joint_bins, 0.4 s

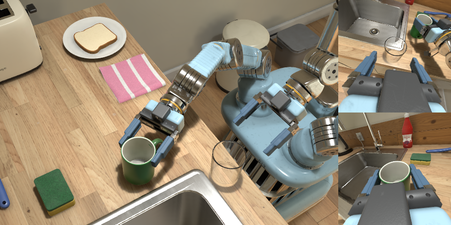R joints -32 52 13 31 -44 31 16, 747 131 1006, 89 43 -17, 44 -90 0, 79. L joints -26 -8 3 84 -44 61 29, 502 238 1026, 83 6 -55, 7 -100 0, 94. Torso joints 235. Camera 992 615 1813, -35 -53 -77, -85 52 3

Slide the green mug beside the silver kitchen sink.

127 132 128 126 129 129 127 179 128 128 128 128 128 128 128 255 128
